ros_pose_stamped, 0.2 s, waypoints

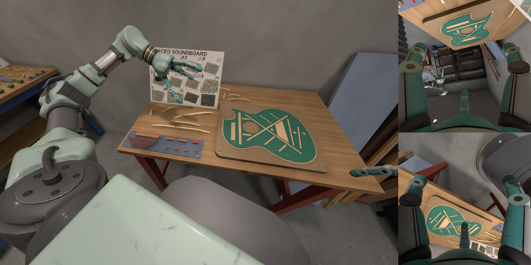R 331 -299 220, 0 0 -100, -35 94 0, 142, tips 0 -82 147, 71 41 147, -71 41 147. L 515 305 245, 24 -81 -54, 88 42 -24, 142, tips 0 82 147, 71 -41 147, -71 -41 147. Base. Head 28 50. Camera 93 37 526, 57 30 -77, 47 -88 0
right_pose: {position: {x: 0.3312, y: -0.2995, z: 0.2204}, orientation: {x: -0.176, y: 0.984, z: 0.002, w: 0.001}}
right_gripper: {position: 0.1421}
right_thumb: {thumb_x: 0.0000, thumb_y: -0.0818, thumb_z: 0.1467}
right_index: {index_x: 0.0707, index_y: 0.0408, index_z: 0.1467}
right_middle: {middle_x: -0.0708, middle_y: 0.0407, middle_z: 0.1467}
left_pose: {position: {x: 0.5148, y: 0.3046, z: 0.2451}, orientation: {x: 0.418, y: 0.771, z: -0.340, w: 0.338}}
left_gripper: {position: 0.1421}
left_thumb: {thumb_x: 0.0000, thumb_y: 0.0820, thumb_z: 0.1466}
left_index: {index_x: 0.0710, index_y: -0.0410, index_z: 0.1466}
left_middle: {middle_x: -0.0710, middle_y: -0.0410, middle_z: 0.1466}
base: {forward: 0.0000, left: 0.0000, turn_left: 0.000}
head: {pan: 0.486, tilt: 0.870}

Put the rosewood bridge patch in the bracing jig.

right_pose: {position: {x: 0.3310, y: -0.2993, z: 0.2202}, orientation: {x: -0.176, y: 0.984, z: 0.002, w: 0.001}}
right_index: {index_x: 0.0707, index_y: 0.0407, index_z: 0.1468}
left_pose: {position: {x: 0.5077, y: 0.3249, z: 0.2508}, orientation: {x: 0.453, y: 0.802, z: -0.256, w: 0.294}}
left_index: {index_x: 0.0711, index_y: -0.0411, index_z: 0.1465}
left_middle: {middle_x: -0.0711, middle_y: -0.0411, middle_z: 0.1465}
